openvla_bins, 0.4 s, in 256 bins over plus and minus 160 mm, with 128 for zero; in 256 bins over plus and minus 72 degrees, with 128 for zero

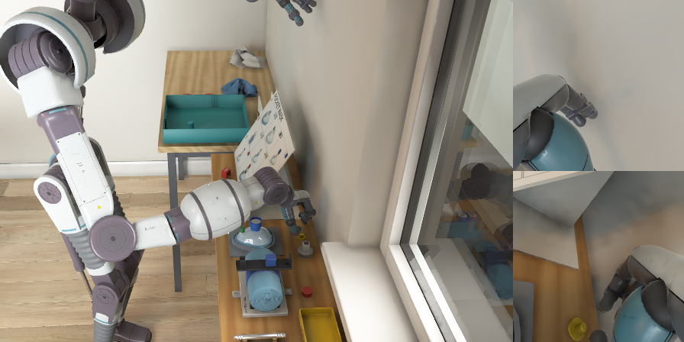R 145 176 1756, 30 87 39, 50 -50 71, 13, tips 24 35 134, 26 82 135, 9 54 93. L 135 -452 1623, 77 62 14, -29 55 -79, 119, tips 21 13 152, 30 -130 154, 6 -130 154. Camera 1131, 4 -84 -54

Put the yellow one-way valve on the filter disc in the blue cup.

128 142 137 128 128 128 27 128 128 128 128 128 128 128 128 128 128 128 128 128 128 128 255 128 128 128 128 128 128 128 128 128
